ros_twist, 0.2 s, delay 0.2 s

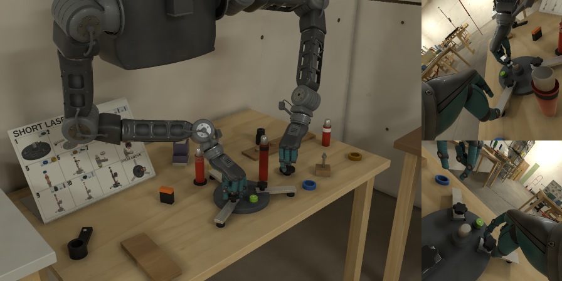R 196 103 52, 0 0 -100, 97 25 0, 7, tips -3 31 124, 32 62 126, 7 45 69, -10 42 61. L 235 301 103, 0 0 -100, -36 93 0, 18, tips 16 -24 124, 15 -70 126, 7 -43 74, -10 -40 66. Base. Camera 1099 -698 805, -71 56 -42, 63 78 -2

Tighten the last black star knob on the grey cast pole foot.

right_twist: {linear: {x: 0.000, y: 0.000, z: 0.000}, angular: {x: 0.00, y: 0.00, z: 0.00}}
right_gripper: {position: 0.000}
right_thumb: {thumb_x: 0.012, thumb_y: -0.008, thumb_z: -0.001}
right_index: {index_x: -0.004, index_y: 0.007, index_z: 0.000}
right_middle: {middle_x: 0.000, middle_y: 0.000, middle_z: 0.000}
right_ring: {ring_x: 0.000, ring_y: 0.000, ring_z: 0.000}
left_twist: {linear: {x: 0.000, y: 0.000, z: 0.000}, angular: {x: 0.00, y: 0.00, z: 0.00}}
left_gripper: {position: 0.018}
left_thumb: {thumb_x: 0.000, thumb_y: 0.000, thumb_z: 0.000}
left_index: {index_x: 0.000, index_y: 0.000, index_z: 0.000}
left_middle: {middle_x: 0.000, middle_y: 0.000, middle_z: 0.000}
left_ring: {ring_x: 0.000, ring_y: 0.000, ring_z: 0.000}
cmd_vel: {linear: {x: 0.000, y: 0.000}, angular: {z: 0.00}}
